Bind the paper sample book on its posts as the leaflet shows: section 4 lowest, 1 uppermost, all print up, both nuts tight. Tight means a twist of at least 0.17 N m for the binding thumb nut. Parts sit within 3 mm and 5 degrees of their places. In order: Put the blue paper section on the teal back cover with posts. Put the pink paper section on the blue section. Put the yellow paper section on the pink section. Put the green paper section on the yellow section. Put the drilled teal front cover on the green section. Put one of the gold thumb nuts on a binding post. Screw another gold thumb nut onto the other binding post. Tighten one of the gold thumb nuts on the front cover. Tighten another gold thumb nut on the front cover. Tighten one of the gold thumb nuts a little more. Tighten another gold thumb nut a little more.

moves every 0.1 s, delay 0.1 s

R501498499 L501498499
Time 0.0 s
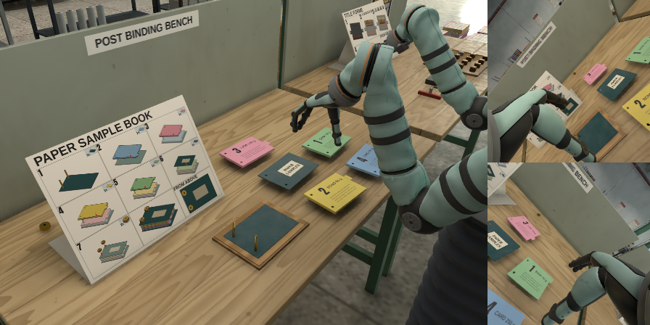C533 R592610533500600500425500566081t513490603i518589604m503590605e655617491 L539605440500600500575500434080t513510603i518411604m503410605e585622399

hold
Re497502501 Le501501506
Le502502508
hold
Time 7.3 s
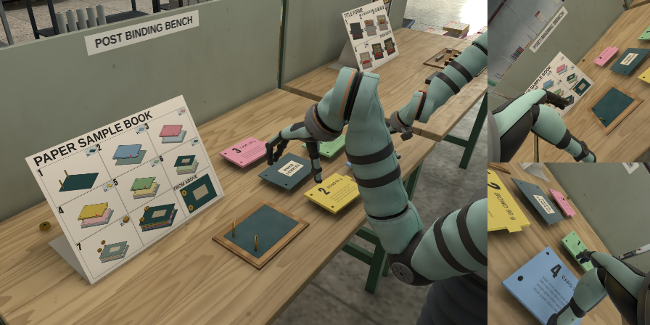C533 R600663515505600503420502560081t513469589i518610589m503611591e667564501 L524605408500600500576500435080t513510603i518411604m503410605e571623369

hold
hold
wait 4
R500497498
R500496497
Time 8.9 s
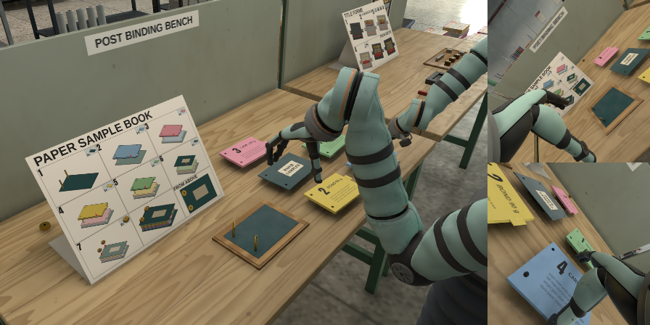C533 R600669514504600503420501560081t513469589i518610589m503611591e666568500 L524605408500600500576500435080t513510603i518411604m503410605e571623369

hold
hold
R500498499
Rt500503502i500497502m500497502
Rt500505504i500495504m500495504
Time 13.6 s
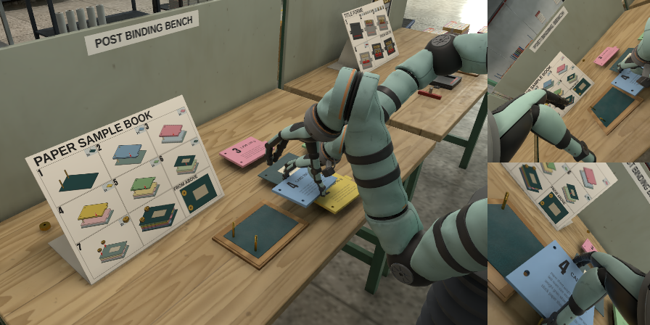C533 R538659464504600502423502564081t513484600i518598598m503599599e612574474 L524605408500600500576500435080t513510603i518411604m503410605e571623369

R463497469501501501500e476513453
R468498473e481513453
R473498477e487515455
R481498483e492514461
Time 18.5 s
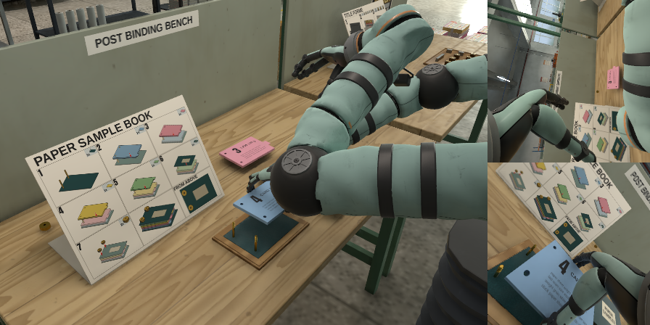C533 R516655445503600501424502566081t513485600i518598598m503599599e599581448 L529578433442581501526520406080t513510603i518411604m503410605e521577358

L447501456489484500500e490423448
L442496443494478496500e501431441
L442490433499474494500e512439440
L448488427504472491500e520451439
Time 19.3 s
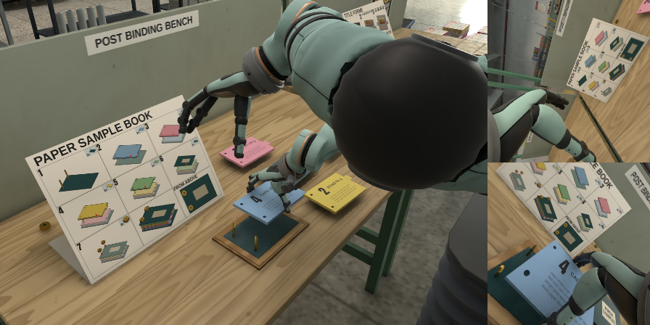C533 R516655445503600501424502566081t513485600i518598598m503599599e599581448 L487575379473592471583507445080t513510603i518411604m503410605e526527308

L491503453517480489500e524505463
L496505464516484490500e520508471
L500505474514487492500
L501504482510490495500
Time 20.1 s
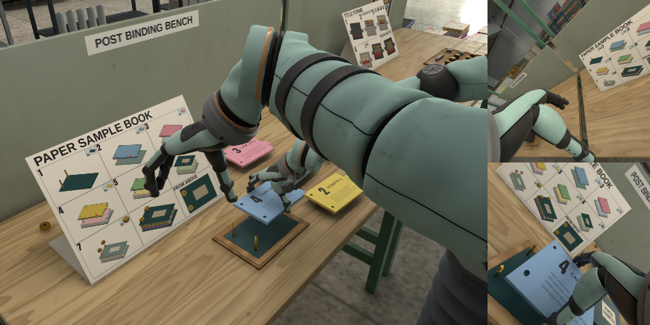C533 R516655445503600501424502566081t513485600i518598598m503599599e599581448 L484580356500600500598500480080t513510603i518411604m503410605e540531284

hold
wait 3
L503497500
L504496500
hold
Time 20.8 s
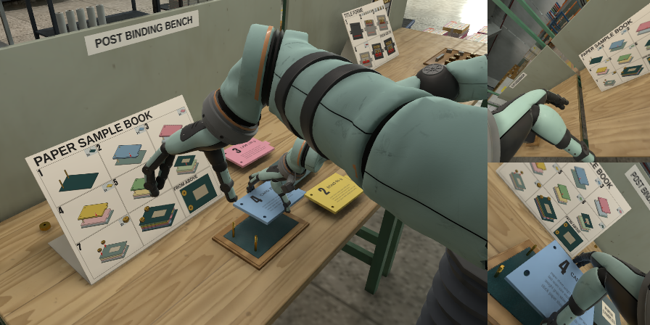C533 R516655445503600501424502565081t513485600i518598598m503599599e599581448 L484580356500600500598500480080t513510603i518411604m503410605e540531284

hold
hold
R502497500 L502499500
L502501500
Re498500502 L502503501e499505501
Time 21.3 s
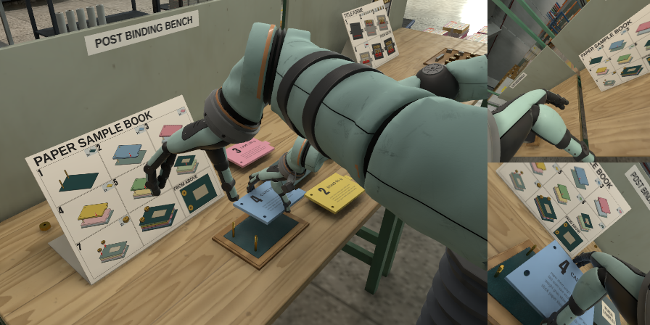C533 R516655445503600501424502566081t513485600i518598598m503599599e599581448 L484579356500600500598500480080t513510603i518411604m503410605e541531284

Re497501504 L501504501e499508501
R501497500e498503506 L501505500e499510501
Re498503506 L502506500e499511500
Re498504507 L502509500e499512500
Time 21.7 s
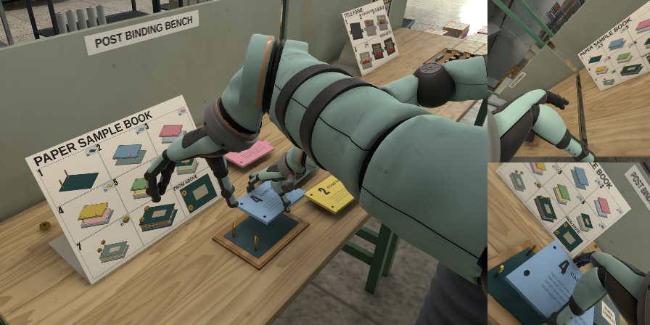C533 R516655445503600501424501566081t513485600i518598598m503599599e599581451 L484583356500600500598500480080t513510603i518411604m503410605e540534284

Re498505508 L502510500e499514501
R502497500e497506509 L502512500e499515501
Re497506510 L502514500e499517501
Re497506510 L501514500e499518501
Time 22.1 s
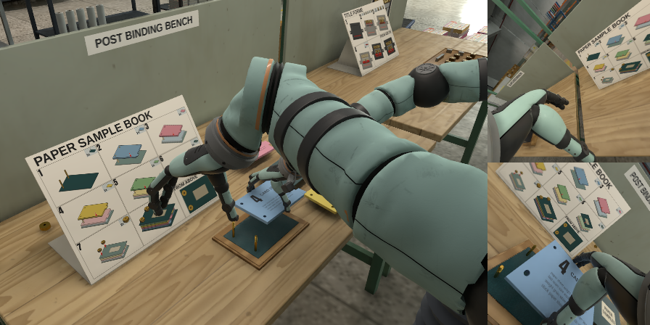C533 R516655445503600501424501566081t513485600i518598598m503599599e598584455 L484588356500600500598500480080t513510603i518411604m503410605e540540284

Re496507510 L501515500e499518501
Re496508510 L502517500e499518501
Re496508510 L502518500e499519501
R502497500e496508510 L502518501e499519502
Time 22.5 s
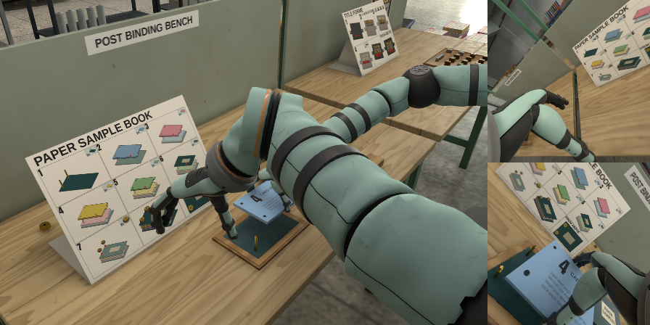C533 R516655445503600501424501566081t513485600i518598598m503599599e597586460 L484597356500600500598500480080t513510603i518411604m503410605e540549284

Re496509510 L502519500e499520502
Re496509509 L502519500e499520502
Re495509508 L501520500e499519502
Re495509508 L501519500e499518502
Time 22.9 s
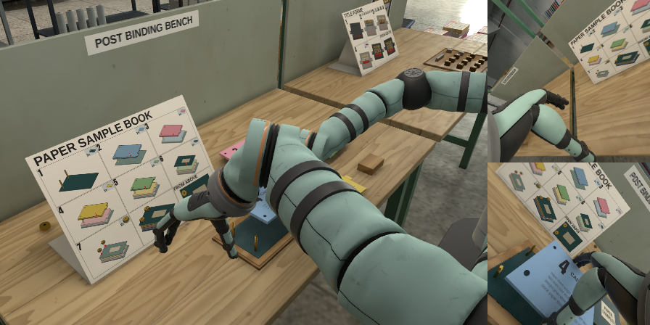C533 R516654445503600501424501565081t513485600i518598598m503599599e596590466 L484607357500600500598500480080t513510603i518411604m503410605e540557284

Re495509508 L502518500e499518502
Re495509507 L502516500e499518502
Re495509507 L502516500e500517503
Re494510507 L502517500e500517503
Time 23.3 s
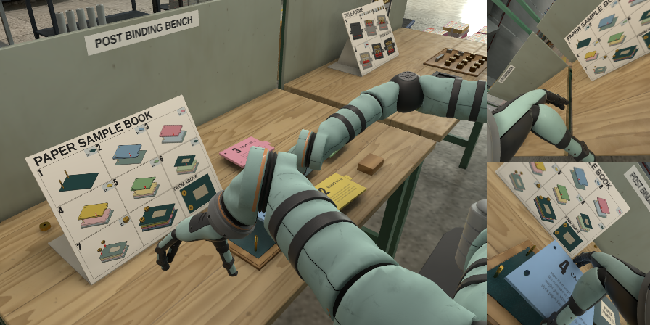C533 R516654445503600501424501566081t513485600i518598598m503599599e594594470 L484615357500600500598500480080t513510603i518411604m503410605e541565285

Re494510507 L502517500e500517503
Re494509506 L501516500e500516504
Re494510506 L501517500e501516504
Re494510506 L502517500e501516504
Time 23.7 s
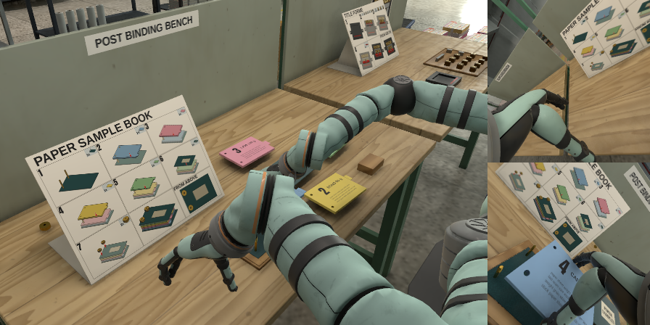C533 R516654445503600501425501566081t513485600i518598598m503599599e593598474 L484624356500600500598500480080t513510603i518411604m503410605e542573285

Re494510506 L502516500e501515504
Re494510505 L502515500e502513505
Re494510505 L502515500e503513506
Re494510505 L502514500e504514506
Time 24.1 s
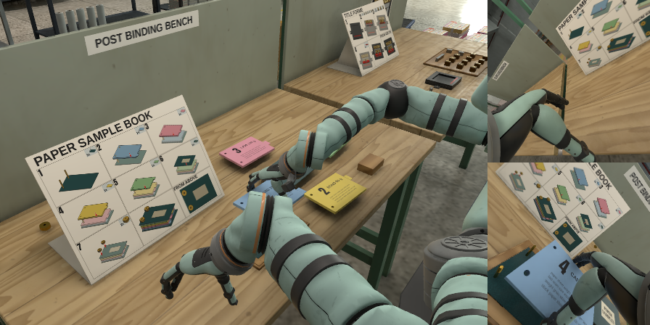C533 R516654445503600501424501565081t513485600i518598598m503599599e591602477 L484632357500600500598500480080t513510603i518411604m503410605e544579286

Re493511505 L501513500e505514506
R501499500e494510504 L501511499e505511507
Re495508503 L502509500e504507506
Re496506502 L502508499e503504506
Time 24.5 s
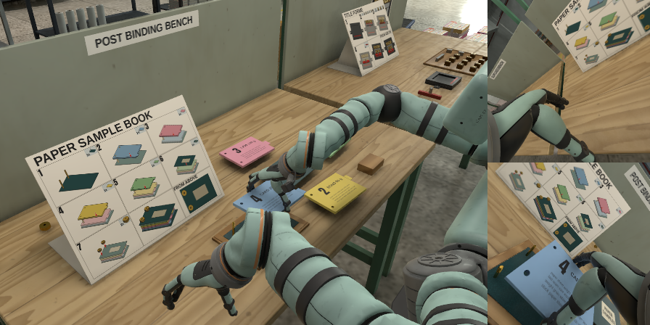C533 R516655445503600501424501565081t513485600i518598598m503599599e588606480 L484638357500600500598500480080t513510603i518411604m503410605e548584289

R502499500e497506501 L502506499e502502506
Re497506501 L502505500e501500506
L502503500e501497507
Le501496506
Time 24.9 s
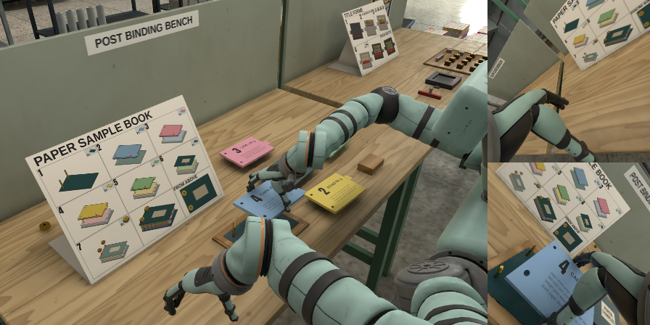C533 R516654445503600501424501566081t513485600i518598598m503599599e587607481 L484641356500600500598500480080t513510603i518411604m503410605e550585291

hold
hold
R498504496501500499500
R495508492502500499500
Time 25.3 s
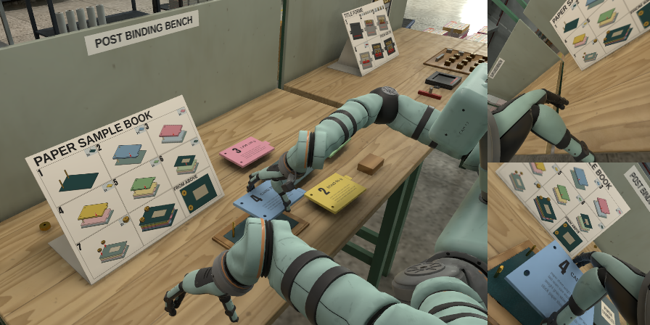C533 R516655445503600502424501566081t513485600i518598598m503599599e587607481 L484641356500600500598500480080t513510603i518411604m503410605e552584292

R493509490502500499500
R493508489502500499500
R494506491
R497505494501500500500
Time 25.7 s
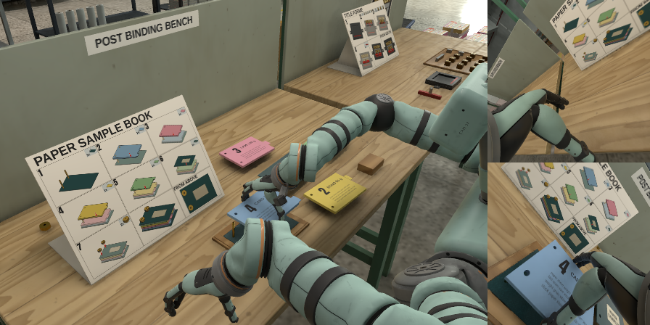C533 R512659441506600505425501566081t513485600i518598598m503599599e583609475 L484642356500600500598500480080t513510603i518411604m503410605e552584292

R499504498t499511503i500492503m500498500
R501504500
R502504500
R502503500
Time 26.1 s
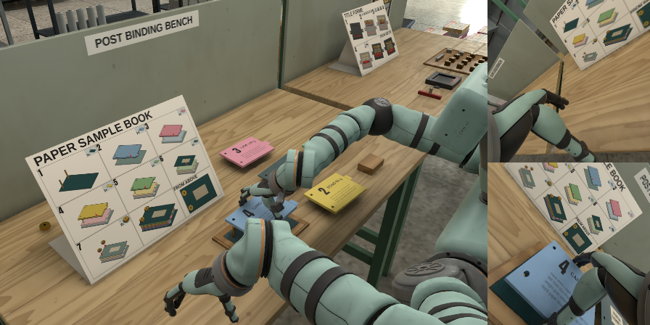C533 R511661440506600506425501566081t512485600i518598598m503599599e582611473 L484641356500600500598500480080t513510603i518411604m503410605e552584292

R501503500
R501504500
hold
Rt501510503i499492503
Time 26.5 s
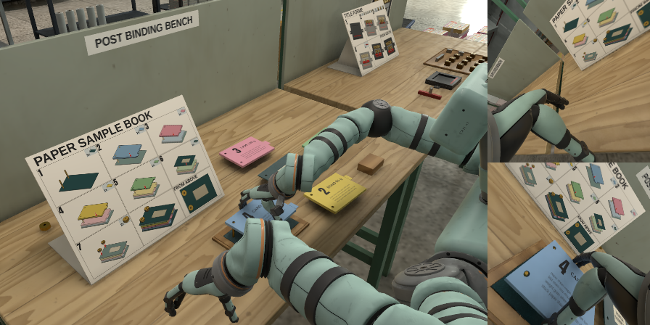C533 R511664440506600505425501566081t512485600i518598598m504599599e582612473 L484642356500600500598500480080t513510603i518411604m503410605e552584292

hold
hold
hold
R502505500
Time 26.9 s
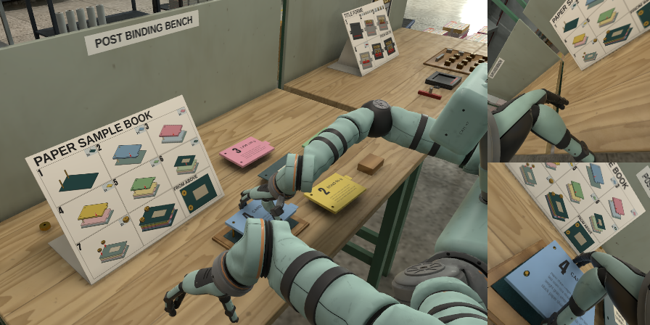C533 R511664440506600505425501566081t512485600i518598598m503599599e582613473 L484642356500600500598500480080t513510603i518411604m503410605e552584292

R501511500499501501500
R501514500
R502514500
R502513499
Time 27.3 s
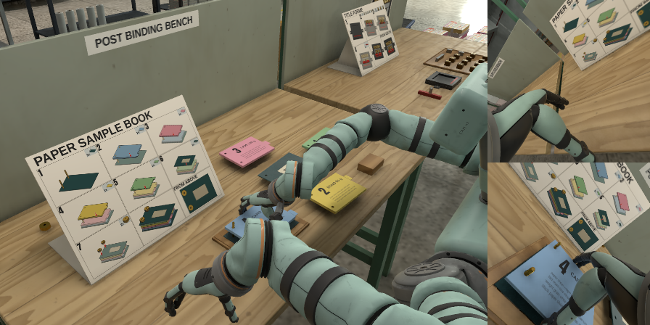C533 R511669440505600505425501566081t513485600i518598598m503599599e581615474 L484642356500600500598500480080t513510603i518411604m503410605e552584292

R502510499
R502505500
hold
hold
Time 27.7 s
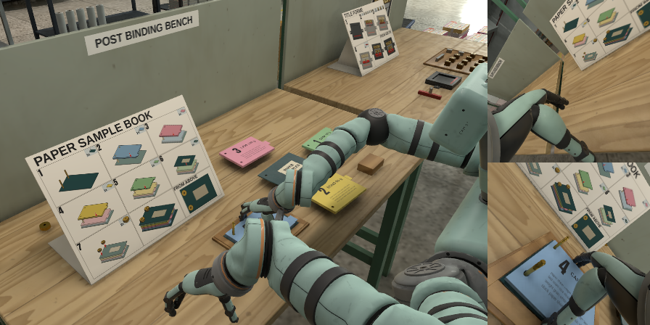C533 R511673440505600504425501566081t513485600i518598598m503599599e581618474 L484642356500600500598500480080t513510603i518411604m503410605e552584292

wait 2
Rt500505502i500496502m500499501
Rt500501500i500500501m500500501
Rt499499499i500501499m500501499
Rt499498499i500501499m500502498
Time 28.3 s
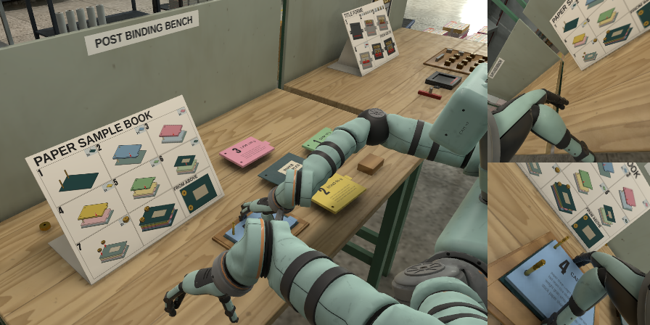C533 R511673440505600505425501566081t513484600i518600598m503600599e581618474 L484642356500600500598500480080t513510603i518411604m503410605e552584292

Rt499498499i500502498m500502497
Rt503497499i500503498m500503498
R501499500t500496498i500503498
Rt499494496m500502499
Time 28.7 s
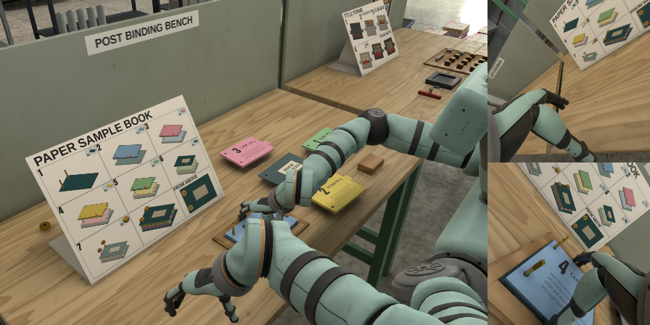C533 R511673440505600505425501566081t513481598i518602596m503602596e581618474 L484642356500600500598500480080t513510603i518411604m503410605e552584292

Rt498495497i500502499m500502499
Rt500496497
Ri500501499
Rm500501500
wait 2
R501487500t501495496i500506495m500506495
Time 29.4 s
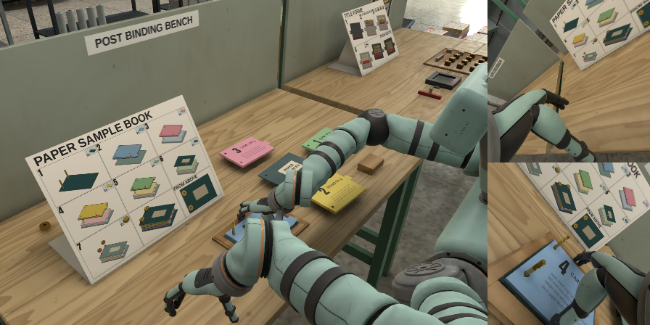C533 R511673440505600505425501566081t512474594i518604594m503605595e581618474 L484642356500600500598500480080t513510603i518411604m503410605e552584292

R501475502
R501468512t500496496
R499467525m500501499
R497478540
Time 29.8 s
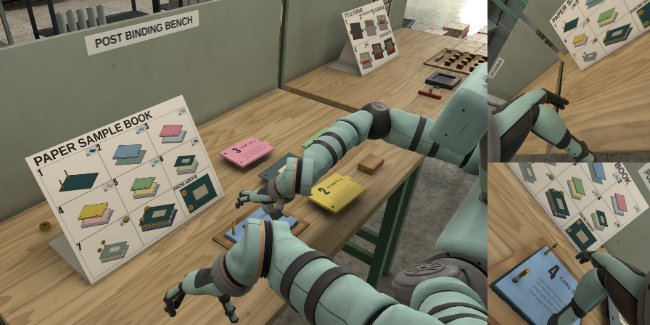C533 R511665442505600505425501566081t513470590i518610590m503611591e582614475 L484642356500600500598500480080t513510603i518411604m503410605e552584292

R497491550499501500500
R496497553
R496498554500501500500
R497498553
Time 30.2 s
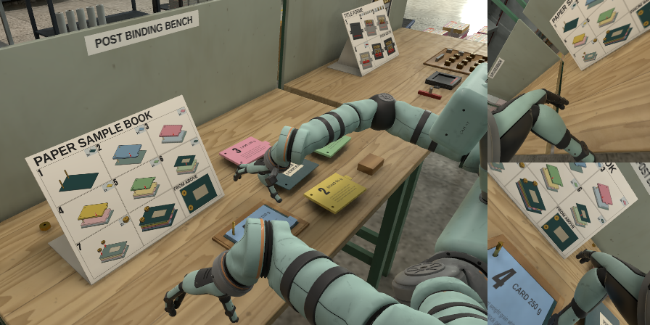C533 R509659459505600503426501567081t513469589i518610589m503611591e589614485 L484642356500600500598500480080t513510603i518411604m503410605e552584292

R497498553500501501500
R496499554500502500500
R496498554
R496498553
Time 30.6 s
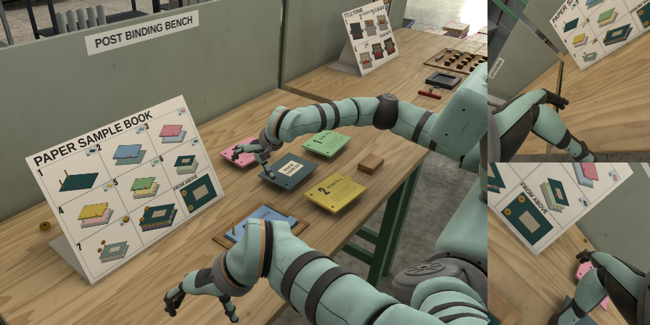C533 R507659486506600503427502568081t513469589i518610589m503611591e594617492 L484642356500600500598500480080t513510603i518411604m503410605e552584292

R496499552501501501500
R497500551
R497501547500501501500
R498505539
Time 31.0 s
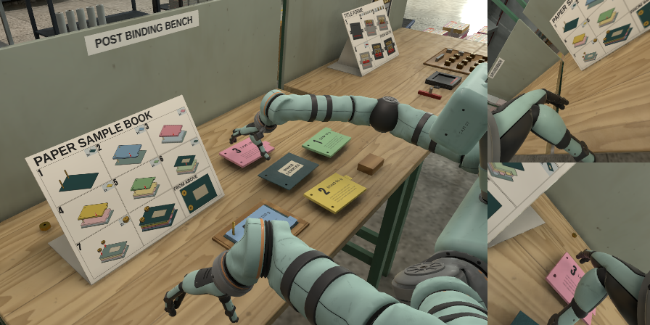C533 R505659510506600503428502569081t513469589i518610589m503611591e595620493 L484642356500600500598500480080t513510603i518411604m503410605e552584292

R499508529
R500508518
R500506510
R501503504
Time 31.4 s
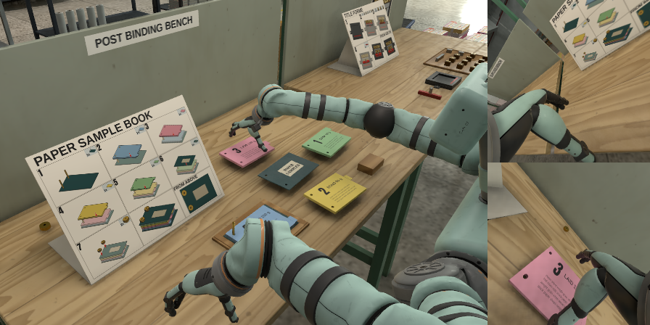C533 R504663524506600502428503569081t513469589i518610589m503611591e591622489 L484642356500600500598500480080t513510603i518411604m503410605e552584292

hold
hold
hold
hold
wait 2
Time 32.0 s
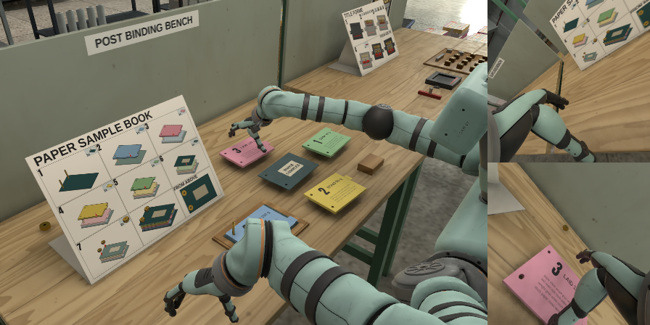C533 R503664525505600503428502569081t513469589i518610589m503611591e590623488 L484642356500600500598500480080t513510603i518411604m503410605e552584292

R502498498
hold
hold
hold
R503507499
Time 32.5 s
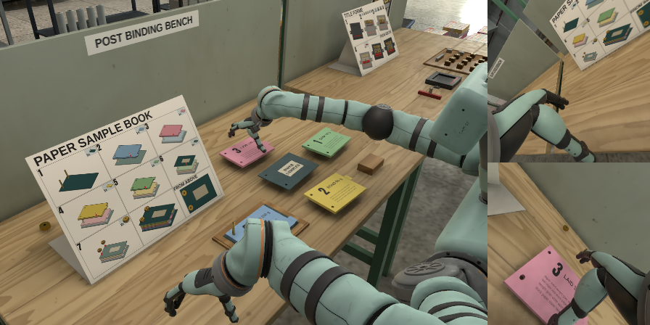C533 R503664525505600503428502569081t513469589i518610589m503611591e590623488 L484642356500600500598500480080t513510603i518411604m503410605e552584292

R504514499
R504514500
R504510500500500501500
R503504499
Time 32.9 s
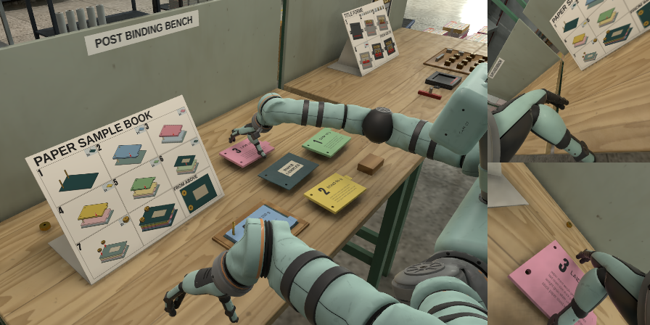C533 R504670525505600503428502569081t513469589i518610589m503611591e591625489 L484642356500600500598500480080t513510603i518411604m503410605e552584292

R503500500
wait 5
R503498500
hold
hold
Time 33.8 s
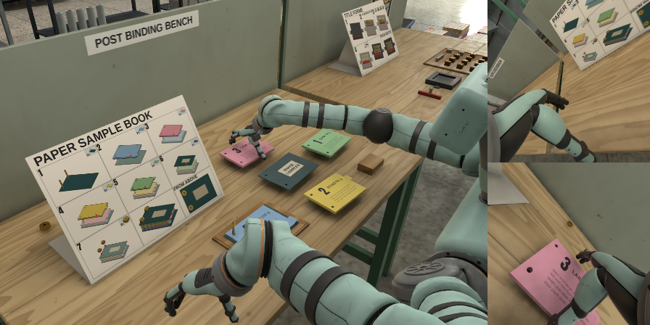C533 R504671525505600503428501569081t513469589i518610589m503611591e592626490 L484642356500600500598500480080t513510603i518411604m503410605e552584292

hold
Rt500504504i500495504m500495504
hold
Rt500504504i500495504m500495504
Ri500496504m500495504
Rt500502501i500496503m500495503
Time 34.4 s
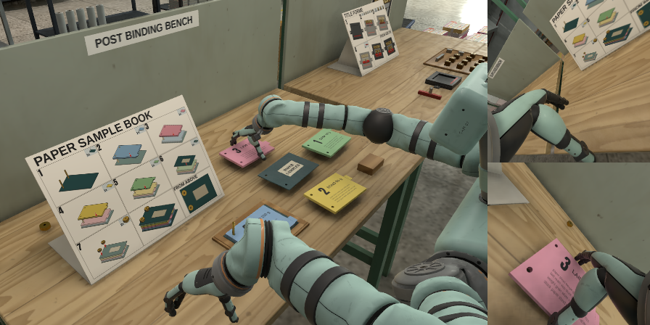C533 R504671525505600503428501569081t513472593i518606593m503606594e592626490 L484642356500600500598500480080t513510603i518411604m503410605e552584292

Rt500502501i500495504m500495504
Rt500503501i500494504m500495503
Rt500503502i500494504m500495503
Ri500500499m500495503
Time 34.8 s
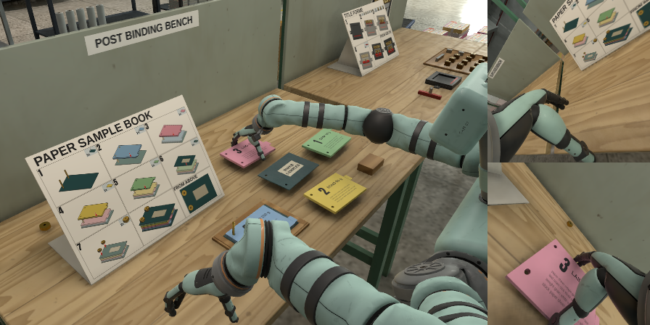C533 R504671525505600503428501569081t513475595i518601597m503600599e592626490 L484642356500600500598500480080t513510603i518411604m503410605e552584292

Rm500496503
Rt500502501i500502498m500496503
Rt500503502i500502499m500501499
Rt500504503i500502499
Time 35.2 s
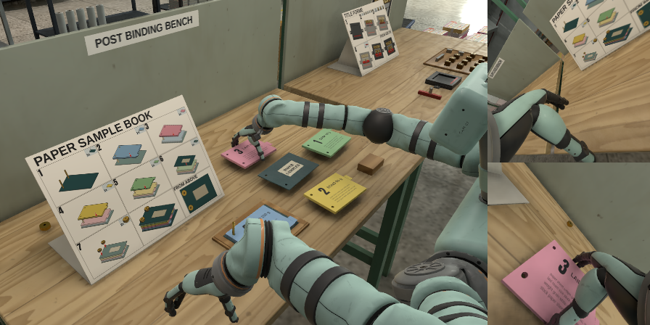C533 R504671525505600503428501569081t513478597i518600597m503596602e592626490 L484642356500600500598500480080t513510603i518411604m503410605e552584292

Rt500503502i500501500m500497501
Rt500505502i500497501m500495502
Rt500509503i500494503m500493502
Rt500511504i500494503
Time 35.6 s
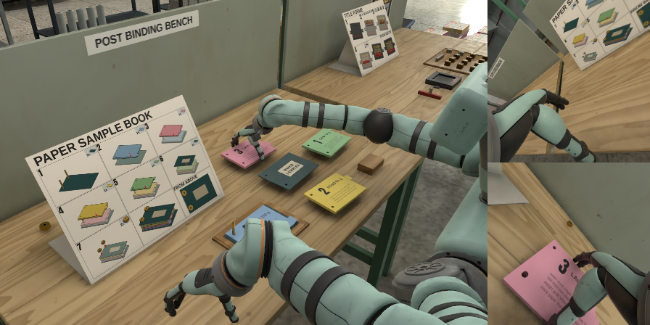C533 R504671525505600503428501569081t513480598i518601597m503596602e592626490 L484642356500600500598500480080t513510603i518411604m503410605e552584292

Ri500495502m500493502
Rt500510504m500492502
R502497500
R502493500t500511504
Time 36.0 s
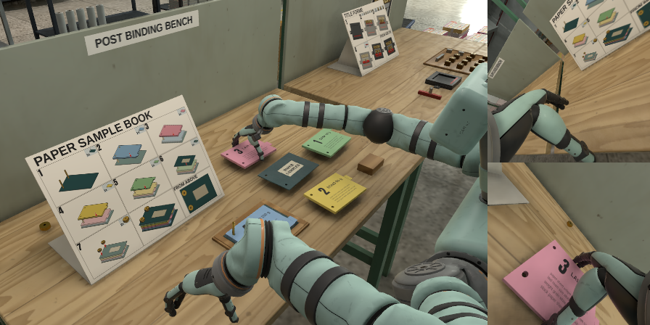C533 R504671525505600503428501569081t513482599i518597599m503596602e592626490 L484642356500600500598500480080t513510603i518411604m503410605e552584292

R502486499i500497502
R504478494
R507472484
R510476472e512487512
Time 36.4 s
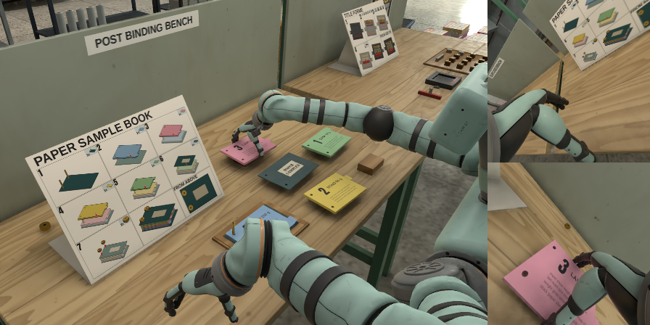C533 R504666525505600503428501569081t513482599i518597599m503596602e592624491 L484642356500600500598500480080t513510603i518411604m503410605e552584292

R514487460
R516494453499499500500
R517498451t499510503m501492502
R516499450499499499500
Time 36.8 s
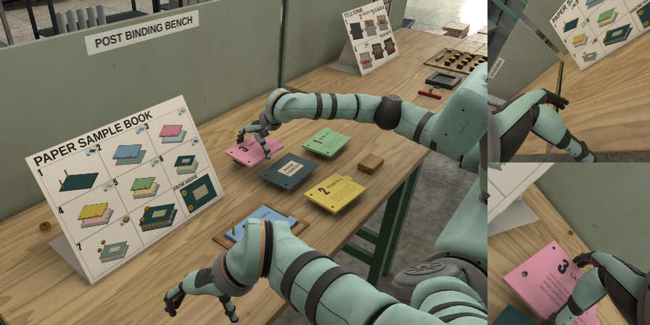C533 R509659508504600503428500569081t513483600i518597599m503596602e599620497 L484642356500600500598500480080t513510603i518411604m503410605e552584292

R515498450
R514498450499499499500
R512499449
R508499449498499500500
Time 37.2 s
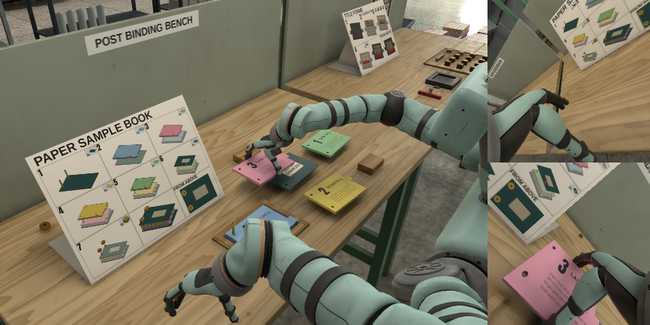C533 R515659486504600503427501568081t513483599i518597599m504596602e600617498 L484642356500600500598500480080t513510603i518411604m503410605e552584292

R505500448e484491483
R503499450499499499500
R501498452500498499500
R500499458
